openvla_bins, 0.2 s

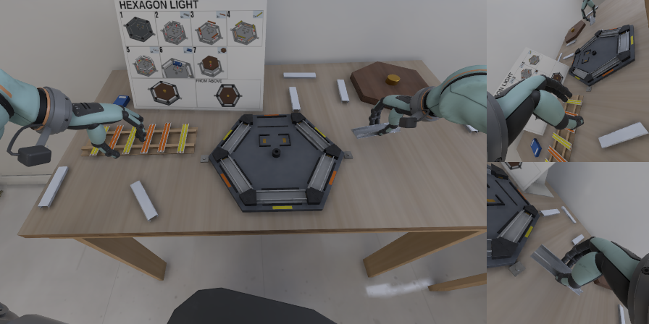R 335 -88 563, -2 56 83, -16 -82 54, 21, tips 12 23 104, 18 56 105, 3 57 105. L -220 -34 431, 6 55 83, -66 64 -38, 41, tips 12 -12 104, 18 -66 106, 4 -66 105. Base. Head 12 46. Camera 493, -3 -59 -81

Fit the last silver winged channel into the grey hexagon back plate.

98 119 135 128 129 130 19 128 128 128 128 128 128 128 128 128 128 128 128 128 128 128 133 128 128 128 128 128 128 128 128 128 128 128 128 128 128
